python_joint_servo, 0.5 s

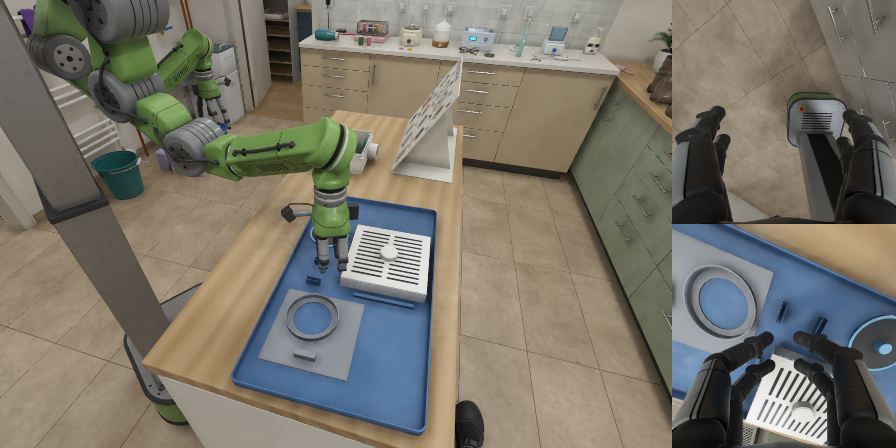R joints 65 -21 67 64 125 138 4, 234 -562 66, -3 -5 -100, 54 84 -6, 21, tips 19 -19 147, 18 19 147, -18 19 147, -18 -19 147. L joints 14 -31 54 93 66 -154 142, 373 267 56, 0 0 -100, 0 -100 0, 126, tips 18 74 147, 18 -74 147, -18 -74 147, -18 74 147. Torso joints 790. Base. Camera -90 -942 581, 51 58 -64, 76 -65 1
right.servo_j([1.141, -0.362, 1.166, 1.111, 2.174, 2.405, 0.069])
right.gripper.move(0.021)
right.move_thumb(0.019, -0.019, 0.147)
right.move_index(0.018, 0.019, 0.147)
right.move_middle(-0.018, 0.019, 0.147)
right.move_ring(-0.018, -0.019, 0.147)
left.servo_j([0.237, -0.549, 0.935, 1.625, 1.145, -2.695, 2.478])
left.gripper.move(0.126)
left.move_thumb(0.018, 0.074, 0.147)
left.move_index(0.018, -0.074, 0.147)
left.move_middle(-0.018, -0.074, 0.147)
left.move_ring(-0.018, 0.074, 0.147)
torso.move(0.790)
base.move(0.000, 0.000, 0.000)

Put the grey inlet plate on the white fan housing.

right.servo_j([1.445, -0.130, 1.025, 0.969, 2.249, 2.345, 0.085])
left.servo_j([0.236, -0.550, 0.935, 1.625, 1.144, -2.695, 2.479])
